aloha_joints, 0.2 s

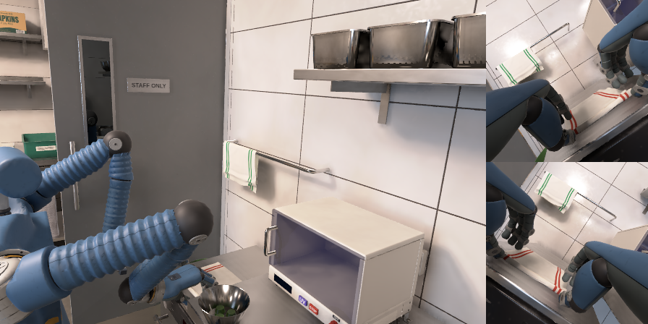R joints 114 20 33 139 5 90 -39, 606 -125 44, 56 5 -83, 82 8 56, 29, tips 26 47 198, 37 102 200, 7 102 200, -22 103 194. L joints 127 -10 21 137 18 84 -7, 607 86 44, 56 -5 -83, -82 7 -56, 29, tips 27 -47 198, 37 -102 200, 7 -102 199, -22 -103 193. Torso joints 89. Camera 90 -1157 859, 54 81 -23, 84 -54 4
[2.222, -0.180, 0.362, 2.386, 0.310, 1.461, -0.126, 0.19, 0.027, -0.047, 0.198, 0.037, -0.102, 0.200, 0.007, -0.102, 0.199, -0.022, -0.103, 0.193, 1.997, 0.354, 0.574, 2.421, 0.088, 1.569, -0.673, 0.19, 0.026, 0.047, 0.198, 0.037, 0.102, 0.200, 0.007, 0.102, 0.200, -0.022, 0.103, 0.194, 0.089]

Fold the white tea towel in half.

[2.295, -0.152, 0.374, 2.435, 0.293, 1.387, -0.143, 0.18, 0.027, -0.048, 0.198, 0.037, -0.101, 0.200, 0.007, -0.102, 0.199, -0.022, -0.102, 0.194, 2.066, 0.383, 0.578, 2.469, 0.127, 1.499, -0.697, 0.18, 0.026, 0.048, 0.198, 0.037, 0.102, 0.200, 0.007, 0.102, 0.200, -0.022, 0.103, 0.194, 0.089]
